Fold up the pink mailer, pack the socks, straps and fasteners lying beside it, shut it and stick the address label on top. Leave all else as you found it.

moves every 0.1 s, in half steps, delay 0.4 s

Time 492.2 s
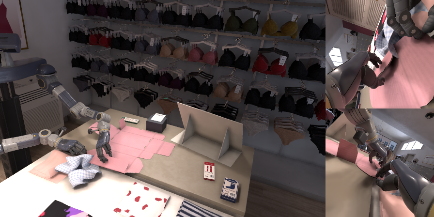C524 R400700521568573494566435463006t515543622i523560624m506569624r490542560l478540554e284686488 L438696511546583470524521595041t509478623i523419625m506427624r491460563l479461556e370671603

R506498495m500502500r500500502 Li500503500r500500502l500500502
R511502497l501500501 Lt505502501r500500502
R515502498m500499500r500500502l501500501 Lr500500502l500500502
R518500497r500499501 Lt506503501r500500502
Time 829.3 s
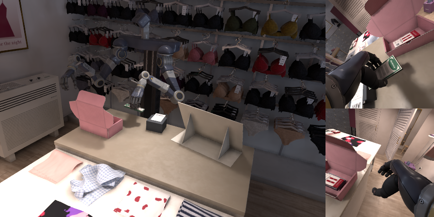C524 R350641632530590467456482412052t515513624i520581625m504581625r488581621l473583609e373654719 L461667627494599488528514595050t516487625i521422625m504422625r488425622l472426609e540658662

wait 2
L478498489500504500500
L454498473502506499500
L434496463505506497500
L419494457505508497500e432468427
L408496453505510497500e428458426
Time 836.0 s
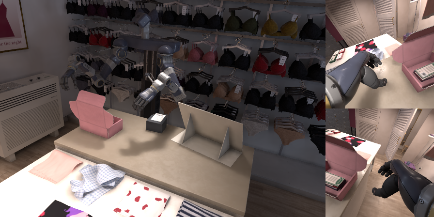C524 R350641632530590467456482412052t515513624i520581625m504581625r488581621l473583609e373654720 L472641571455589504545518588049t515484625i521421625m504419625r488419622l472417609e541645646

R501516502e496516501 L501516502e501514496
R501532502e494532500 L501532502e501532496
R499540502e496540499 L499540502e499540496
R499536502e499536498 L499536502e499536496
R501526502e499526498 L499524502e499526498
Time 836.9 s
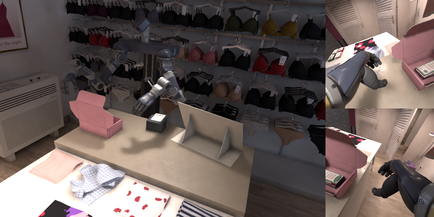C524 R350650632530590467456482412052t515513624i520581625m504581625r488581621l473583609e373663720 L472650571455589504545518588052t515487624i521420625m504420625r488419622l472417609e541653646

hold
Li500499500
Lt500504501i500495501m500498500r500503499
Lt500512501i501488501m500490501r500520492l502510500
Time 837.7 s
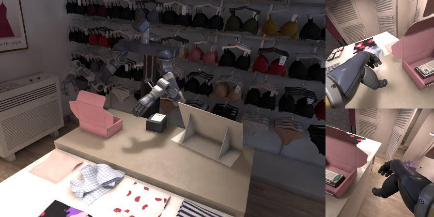C524 R350651632530590467456482412052t515513624i520581625m504581625r488581621l473583609e373664720 L472651571455589504545518588054t515488625i521418626m504419625r488419621l472417609e541654646

Ll500500483
Lr500499497
Ll501500498
hold
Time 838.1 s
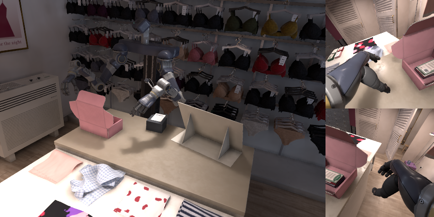C524 R350651632530590467456482412052t515513624i520581625m504581625r488581621l473583609e373664720 L472651571455589504544518588096t515510624i523398625m506397626r490460577l479462577e541654646

Rt500499500i501501500
Rt500494501i501507501m500504500r500494499l500498500
Rt500488501i502516501m501512501r501474488l502483498
Rt500481500i502518500m502519501r502463468l506462484
Rt501485499i502516498m502520499r502470453l506460462
Rt500488498i501509498m502514499r502486463l503477458
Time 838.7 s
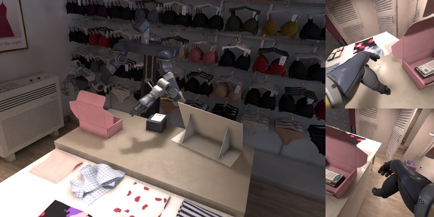C524 R350651632530590467456482412053t515513624i521581625m504581625r488581621l473583609e373664720 L472651571455589504544518588096t515512623i524394624m506394625r490460566l479461560e541654646

Rt500493498m501507499r501497482l500494470
Rl500500490
Ri500501500r500500495l501501495
hold
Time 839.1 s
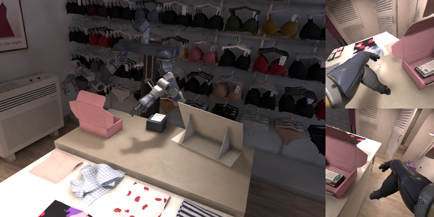C524 R350651632530590467456482412086t515497625i523599626m505596627r489547598l477552600e373664720 L472651571455589504545518588096t515512623i524394624m506394625r490460566l479461560e541654646

R502498501t500504501i500497501m500497500 L499498502t500496502i500505502m500502500
R503494484498500493500t500507502i500498501m500499500l500500499 L485492493504500507500t500493502i500504501m500501500
R505490464492502485500t500512503i500497501m500497501r500501498l500500498 L467486484507498517500t500488503i500505502m500503501r500500498l500500498
R509484442486504477500t500507501i500496500m500494500r500501500l500499500 L450482472509496524500t500495501i500505500m500505500r500501500l500499500
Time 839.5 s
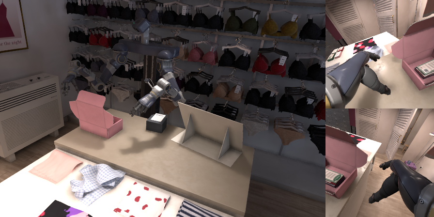C524 R350651632530590467456482412096t515488623i524605625m506606625r490540569l479538562e373664720 L472651571455589504545518588096t515512623i524394624m506394625r490460566l479461560e541654646

R514478425483504472500t500506500i500490500m500489500l500500501 L436480464512494529500t500496500i500507500m500511500r500500501l500500501
R515474423482504471500t500507499i500491500m500489500r500500501l500500501 L428476461513494533500t500494499i500510499m500510499r500500501l500500501
R514474427482506469500t500508499i500491499m500488500 L430476462513494533500i500510499m500511499
R510476438483506474500t500509500i500490500m500488500 L442478470512494529500i500511500m500512500
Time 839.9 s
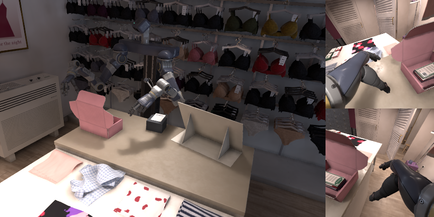C524 R350650628534587465455482413094t515495625i523602626m506605626r490540566l479539559e372663718 L468649569450586507543518588094t515505625i524399626m506395626r490460566l479461559e539653644

R508482452487504481500t500509500i500490500m500489500 L454482480508496521500t500496498i500506500m500512500
R506488475493502489500t500504500i500499500m500499500 L473490492504496514500t500491499i500506500m500505500
Rt500498500i501500500m500498500 L492496500t500499500i500501500
R501498502t500499500i501500500 Lt500495500i500505500m500503500r500500499l500500499
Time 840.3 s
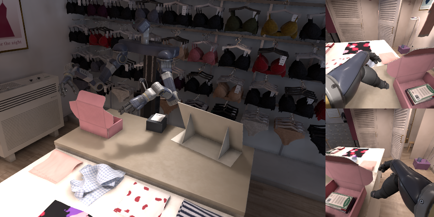C524 R354645610551573454448483416071t515505625i523590626m506591626r490541566l479539560e373659709 L453644561431571512535518592072t515497626i524411625m506408625r490460566l479461560e530651639

Rt500505499i500496499m500495499r500500499l500500499 Lt500499500i500501500m501500500r499500500l500500499
Rt500504500i500497500m500498500r499500500l501500500 Lt500494500i500502500m500502500r500500499
Rt500504500i500497500m500497500 Lt500498500i500499500r500500501l500500501
Rt500499500i500499500m500501500l500500501 Lt500497500i500501500m500502500r501500500l501500500
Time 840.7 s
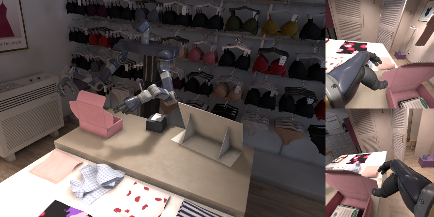C524 R355642603557565449445483418058t515511625i524584626m506583626r490540566l479539560e374658706 L446642557423563514531518593058t515491624i524418625m506417625r490460566l479461560e525651637

R499500504 Lt500499500i500499500m500501500r500500501
Rr501500500 Lm500499500
Ri500501500 Lm500499500
hold
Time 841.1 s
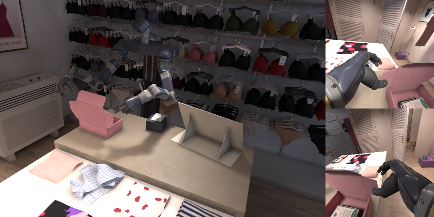C524 R356642603556565449445483418051t515514625i524580625m506579625r490540566l479539560e374658706 L446642557423563513531518593052t515487624i524420625m506419625r490460566l478461559e525651637

hold
Re493496504
Re481494515
Rl500500499e472490523
Re470486524
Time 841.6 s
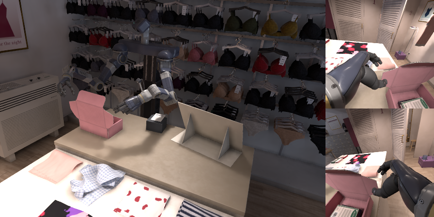C524 R355642603556565449445483418053t515513624i524580625m506580625r490540566l479539560e374658706 L446642557423563513531518593052t515486624i524420625m506419625r490460566l479461559e525651637

Re468484524
R501498502e468482524
Re470480522
hold
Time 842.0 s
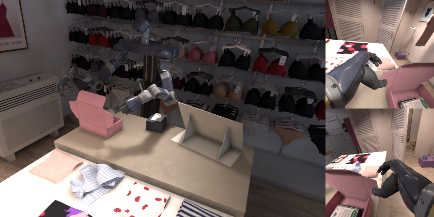C524 R355642603556565449445483418053t515513624i524580625m506580625r491540566l479539560e371657709 L446642557423563513531518593052t515486624i524420625m506419625r490460566l479461559e525651637

hold
hold
R511510491t500502500i500499500m500499500 L487510502t500498500i500501500m500501500
R518520481t500507500i500497500m500497500r499500499e507502492 L472522502t500493500i500503500m500503500r500500499l500500499e490500497
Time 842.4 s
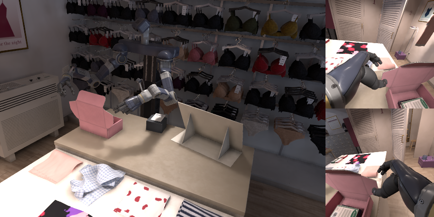C524 R355642603556565449445483418053t515513624i524580625m506580625r491540566l478539559e364653715 L446642557423563513531518593052t515486624i524420625m506419625r490460566l479461559e525651637

R522526475t500503500i500499500m500499500r499500500e507502490 L465526504500502500500t500498500i500501500m500501500l500500501
R520524477t500510499i499495500m500495499r500500498l501500499 L467522505t501491499i500505500m500505499r500500498l500500499
R522524477t500502500i500497500m500497500r500500501l501500500 L467524505t500499500i500503500m500503500r500500501l500500501
R521522479498502499500t500505500i500497500m500497500r501500500 L467524505t500496500m500502500r500499500l500501500
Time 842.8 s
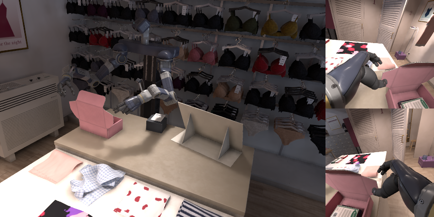C524 R356643603556565449445483418052t515513624i524580625m506580625r491540566l478539559e364653715 L445643557423563513531518593052t515486624i524420625m506420625r490460566l479461559e525651637

R521524479t501512498i500493499m500494499r500500498l500501498 L469522507t500489498i499506499m500506499r500499498l500500498
R520520481t500501500i500499500m500499500r500500501l500500501 L472520508t500499500i500501500m500501500r499500500l501500500
R514512490t500507499i500495500m500496500r500500499l500500499 L486512506t500493499i500505500m500505500r500500499l500499499
Rt499493501i500501501m500500501r500500502l500500502 Lt500506501i501500500m500500501r500500502l500500502
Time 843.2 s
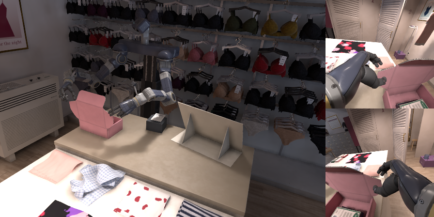C524 R360649597557565449445483418040t515521624i523576625m506576625r490540565l479539559e366654712 L437649558423563514532518593040t515479624i524424625m506424625r490460565l479461559e522652637

Rr500500501l500500501 L501496502l500500501
Li500499500
Rt500504500i500494500m500495500 Lt500497500i500504500m500505500
Rt500505500 Li500504500m500505500
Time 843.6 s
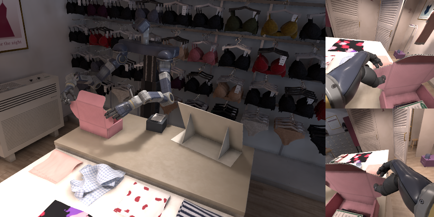C524 R364653593557564448445483419031t516527624i524572625m506573625r490540565l479539559e368656710 L432653558423563514532518593032t515474623i523427625m506427625r490460565l479461559e519653638

Ri500493500m500495500 Li500504500m500505500
Rt500503500i500494500m500495500 Lt500497500i500504500m500505500
Rt500503500i500494500m500495500 Lt500497500m500505500
Rt500503500i500493499m500495500 Li500504500m500505500
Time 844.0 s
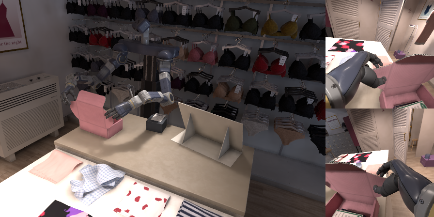C524 R364653593556564448444483419034t515523624i524571626m506571625r490540566l479539560e368656710 L432653558423563514532518593034t515478624i524429625m506429625r490459566l479461560e519653638

Rt500504500i500493499m500495500 Lt500497500i500504500m500505500
Rt500504500i500494500m500495500 Lt500497500i500504500m500505500
Rt500504500i500496500m500495500 Lt500497500i500504500m500505500
Rt500504500i500495500m500495500 Lt499497500i500504500m500505500
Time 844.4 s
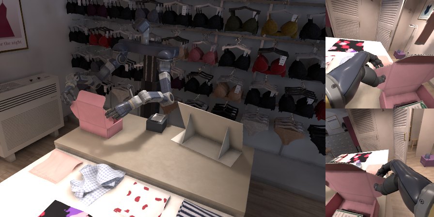C524 R364653593556564448444483419022t515527624i524563626m506565625r490540566l479539560e368656710 L432653558423563514532518593024t515473624i524434625m506435625r490459566l479461560e519653638

Rt500504500i500495500m500495500 Lt499496500i500504500m500505500
Rt500504500m500495500 Lt500496500i500504500m500505500
Rt500501499i499498499m500499499 Lt500496500i500504500m500504500
Rt501511496i498493497m500496497r500500498l500500499 Lt500496500i500504500
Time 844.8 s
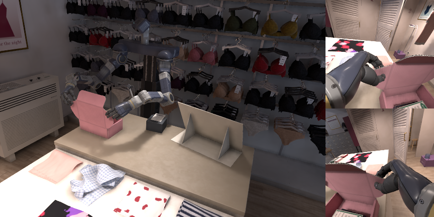C524 R364653593556564448444483419009t515532624i524555626m506558625r490540566l479539560e368656711 L432653558423563514532518593014t516469624i524439625m506442625r490459566l479461560e519653638

Rt502522491i497489495m499492495r500500497l501500497 Lt500496500i500505500
Rt503528488i496486493m499489494 Lt499500500
Ri496485493r500500497l501501497 Lt501490497i498504498m499506497r500500499l500500499
Ri496484493m499490495r500500497 Lt502479491i497508495m499511493r500500497l501500497
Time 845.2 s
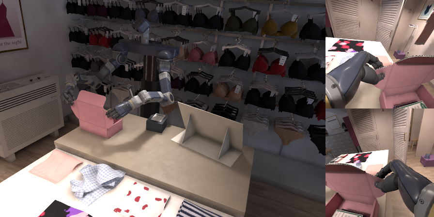C524 R364653593556564448444483419002t515535625i524552626m506552625r490540566l479539560e368656711 L432653558423563514532518593004t515465624i524444625m506448626r490459566l479461560e519653638

Rl500500498 Lt504471486i497511494m499514492
Ri493486493m497490494r500500497l500500498 Lt504473487r500500497l501499497
R503498505500508500500l500500498 L501500504500492500500t503474488i497511495r500500497l501500497
R506500508502522501500 L503500509501478498500m499515491r500500497l500500498
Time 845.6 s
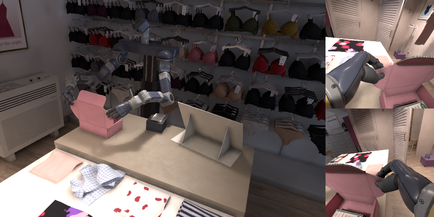C524 R364653593556564448444483419000t516538623i524551625m507550623r490540563l479539557e368656710 L432653558423563514532518593000t515464624i524447625m506449625r490459566l479461559e519653638

R509498511500532500500r499501497l500501498 L504500514501468498500i498512495m500515491r500500497l500500498
R511496512501536498500 L505500516502464501500
R513496512501538498500 L505498518504462501500r500499497l500499498
R515496513501538498500t503526488m497489493r500501499l500501499 L502498521504462501500
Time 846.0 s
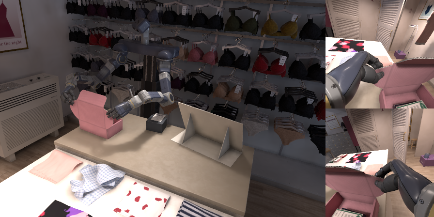C524 R364653593555564447442483420000t517538624i527550625m508550624r491540560l479540554e369656711 L431653558423563512530518594000t515461623i523448624m505449625r490460562l479460555e519654638

R518496516501538498500 L499498525504462499500
R524496516501536496500 L496498528504462499500i496510495m499517490r499499498l500499499
R533498514502534494500r500502499e530510484 L490498533506464502500
R539498510502534494500e525504478 L485500537506468502500
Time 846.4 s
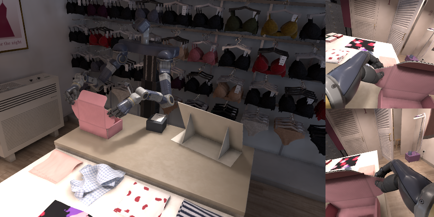C524 R366653595540565435423485438000t516538623i527550625m508551624r490541557l479541552e374662713 L433653561423563493504517599000t515461623i524449624m506449626r490459559l479460553e519660644

R541498504502530494500i492485493 L479498535506470502500
R542498498502522494500m497491496 L475498534506474502500
R537498495501514496500 L475498528505484504500t506476489m499519488r500499499l500499499
Ri496481491m499492496
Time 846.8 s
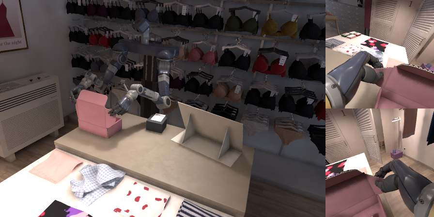C524 R368653598524565428410487458000t516538623i527550625m508550623r490542556l478542551e382667712 L433652564427564475479514597000t513460623i523449624m506447626r490458557l478459552e513665649

L486498510502500501500i498513494m499517490
Lm499514492
Rt499526488i494482492
hold
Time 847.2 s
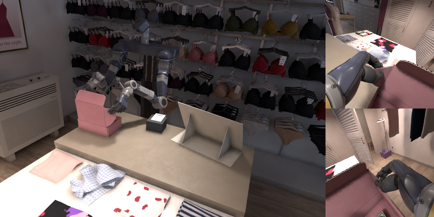C524 R374652599509565424402492481000t517538623i522554626m504548623r490543556l478542551e386666707 L431652570433564462458509590000t514460623i523447625m506448625r490458556l478458551e507666651

R516498496t498524490i494483493m498493496 Lt501476489i497512495
R528502498496498499500t498521491i497485493m498494496 L484500518499500504500t500479491i497510496m498512494
R540504500491502495500t498519493i500485494m499494497 L474500532496494507500t500481492m498511494e489504507
R549506502489502495500t499517494i503486495 L467500540496492507500t500482493i497509497m498510495
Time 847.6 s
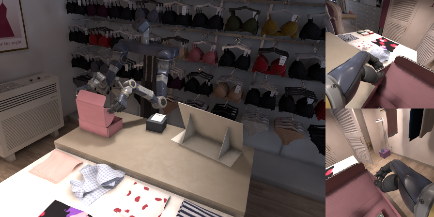C524 R375652598509565424402492482000t520538624i525553626m507548623r490543556l478542551e386666706 L430652570434564461456509589000t517461624i524446625m507450624r490457555l478458551e506666651

R555508504489498497500t497515494i501485494m500493497 L464502543497496510500t499483493
R556508507490494497500t498515493i500484494 L461504547497500510500t500483493m500510495
R555510511t497515494i499484494 L460504550498504508500t500485494
R554512516497488497500t496514495 L467508553498508508500
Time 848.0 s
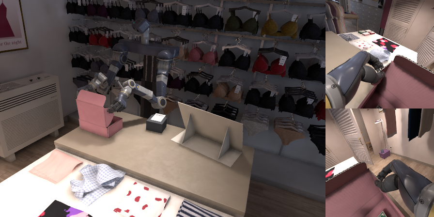C524 R377652599507562422401492485000t517539623i519555626m506551623r490543556l478542551e388667707 L429652572434562457452509587000t517462624i524445625m506450625r490457555l478458550e506667652

R551514520497486497500t495513495 L478510552t496487495
R550516521496486499500m498488494 L482512553501512504500
R550516521 L482510551
R548518521 L482510551499514504500t496487495i497518494
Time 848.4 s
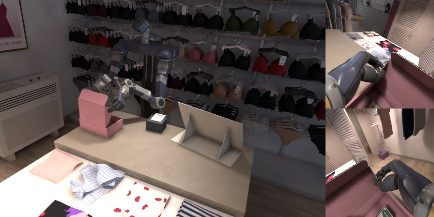C524 R382653603503557418401493491004t522540623i523561628m507556626r490543556l478542551e392671710 L427652577435557450444509582005t521459623i524437628m507442628r490457555l478458550e503669656

R547520518501484498500 L483512549
R546522520499484498500 L483516549501516502500
R546522522 L485518550
R544524522 L487518550501514502500
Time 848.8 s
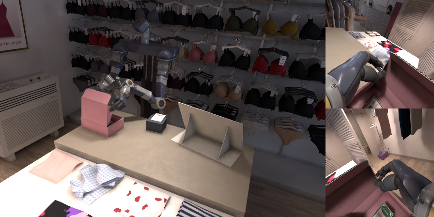C524 R385655610502555416401492492006t523540623i524563628m507557627r490543556l478542551e396675717 L429654584435555448442509581006t521459623i524436628m509441629r490457555l478458550e505673661

R542528521499484498500 L485518550501514502500
R538530520497484497500 L487520548501514502500
R535530521 L492520546501514504500
R533530521499486498500 L495524543501514504500
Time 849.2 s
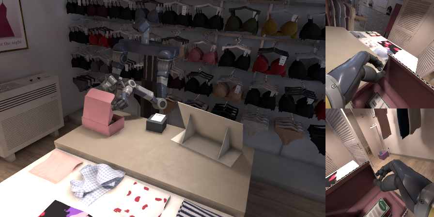C524 R389657616503553415401492492006t522539623i525565629m506556626r490543556l478542551e401678724 L431656591434553447442509581008t520460624i524435628m509440629r490457555l478458550e508676669

R531532522497486497500 L496526541499514504500
R529530521497486497500 L496526541499514504500
R529528521499486498500 L499526539499514504500
R523532520499486498500m499493497 L500526534501512504500
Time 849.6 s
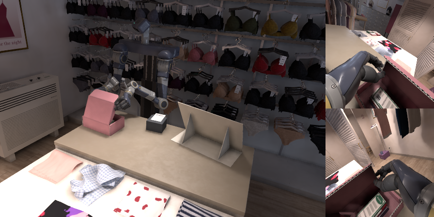C524 R392661623505551414401492490007t522538624i526566629m506554625r490543556l478542551e408681734 L434659599432551447443509582009t520461624i524434628m509441629r490457555l478458550e511680678

R518536518499486498500 L502528528501512504500
R512540516497488497500 L505528525499512504500
R507540517496488499500t498515494i496479493 L506528523499512504500i498517495m497513494
R502542515496490499500 L509530519499512504500
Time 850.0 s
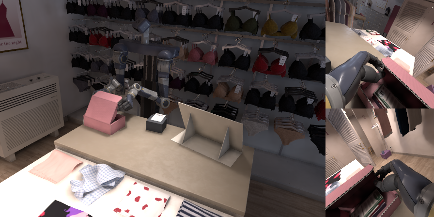C524 R394666629507547412401493488007t521538624i526565629m506553625r490543556l478542551e417682746 L437664605429547448445509583008t519462624i524435628m509443628r490457555l478458550e515682692

R497540511497492497500 L510530514498510506500
R496530507t500516494i495483495 L510532507498508506500i497513496m498510495
R494518505 L511532503498506506500e495490544
Rt502517494i496488496 L510522501t503482493i498509497
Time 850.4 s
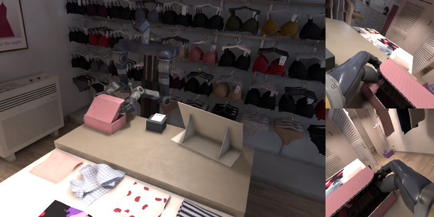C524 R394672633512543411402493483005t519537624i526562628m505552625r490543556l478542551e427680755 L440669609426545450448508585006t518463624i524439627m508446627r490457555l478458550e517681705

L509512498
hold
Rt503518493 L505508497
hold
